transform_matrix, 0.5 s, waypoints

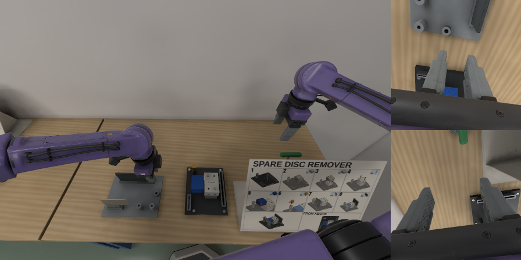R 423 -414 261, 1 1 -100, -97 25 0, 68. L 418 66 150, 0 -1 -100, 97 -26 1, 28. Base. Camera 126 -19 705, 63 -16 -76, -24 -97 0
right matrix: -0.254 -0.967 0.009 0.423 -0.967 0.254 0.013 -0.414 -0.015 -0.005 -1.000 0.261; gripper: 0.068
left matrix: 0.260 0.966 0.003 0.418 0.966 -0.260 -0.010 0.066 -0.009 0.006 -1.000 0.150; gripper: 0.028
base: 0.000 0.000 0.000

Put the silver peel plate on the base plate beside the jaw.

right matrix: -0.254 -0.967 0.009 0.423 -0.967 0.254 0.012 -0.414 -0.014 -0.005 -1.000 0.261
left matrix: 0.259 0.966 -0.003 0.386 0.966 -0.259 0.000 0.239 -0.001 -0.003 -1.000 0.147
